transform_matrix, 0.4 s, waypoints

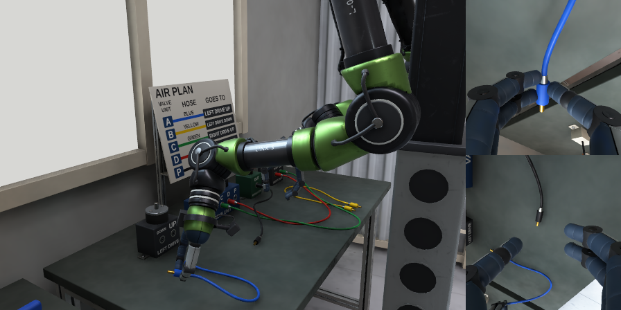R 258 -74 152, 24 19 -95, -86 -40 -30, 45, tips 0 -32 146, 12 31 147, -12 30 146. L 297 306 90, 29 11 -95, -61 79 -9, 6, tips 0 12 144, 12 -10 146, -12 -12 146. Base. Camera -152 847 516, 50 -83 -25, -86 -51 -2
right matrix: 0.441 -0.863 0.244 0.258 -0.895 -0.402 0.195 -0.074 -0.070 -0.304 -0.950 0.152; gripper: 0.045; thumb: 0.000 -0.032 0.146; index: 0.012 0.031 0.147; middle: -0.012 0.030 0.146
left matrix: -0.742 -0.606 0.288 0.297 -0.603 0.790 0.111 0.306 -0.295 -0.091 -0.951 0.090; gripper: 0.006; thumb: 0.000 0.012 0.144; index: 0.012 -0.010 0.146; middle: -0.012 -0.012 0.146
base: 0.000 0.000 0.000

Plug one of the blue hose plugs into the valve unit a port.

right matrix: 0.441 -0.864 0.244 0.258 -0.895 -0.402 0.195 -0.073 -0.070 -0.304 -0.950 0.152
left matrix: -0.916 -0.309 0.256 0.297 -0.340 0.936 -0.088 0.145 -0.212 -0.168 -0.963 0.077; gripper: 0.000; thumb: 0.000 -0.011 0.132; index: 0.012 0.009 0.138; middle: -0.012 0.007 0.137
